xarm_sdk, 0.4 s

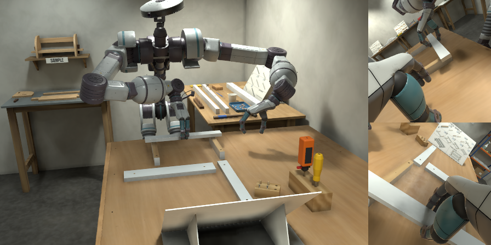R 451 64 865, 1 0 -100, 100 2 1, 41, tips 22 26 153, 30 87 155, 6 87 154. L 543 403 890, 0 -15 -99, 0 99 -15, 76, tips 21 -10 153, 29 -106 154, 5 -106 155. Base. Camera 2153 -198 1496, -94 15 -31, 16 99 -3
right.set_servo_cartesian([451.0, 64.2, 864.7, 179.2, 0.1, 91.2])
right.set_gripper_position(292)
right.move_thumb(22.4, 26.0, 153.2)
right.move_index(29.8, 87.3, 154.5)
right.move_middle(5.6, 87.3, 154.3)
left.set_servo_cartesian([542.9, 403.4, 889.8, -171.3, 0.1, 180.0])
left.set_gripper_position(540)
left.move_thumb(21.3, -9.9, 153.1)
left.move_index(29.4, -105.6, 154.3)
left.move_middle(5.4, -106.2, 154.8)
base.move(0.0, 0.0, 0.0)

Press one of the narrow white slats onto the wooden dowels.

right.set_servo_cartesian([449.9, 64.1, 860.5, 179.3, 0.1, 91.2])
right.set_gripper_position(182)
right.move_thumb(22.3, 32.0, 152.2)
right.move_index(29.8, 83.3, 153.5)
right.move_middle(5.7, 85.3, 154.3)
left.set_gripper_position(542)
left.move_thumb(21.7, -9.5, 153.1)
left.move_index(29.3, -105.2, 154.4)
left.move_middle(5.4, -106.3, 154.8)
base.move(-0.1, -0.2, 0.0)
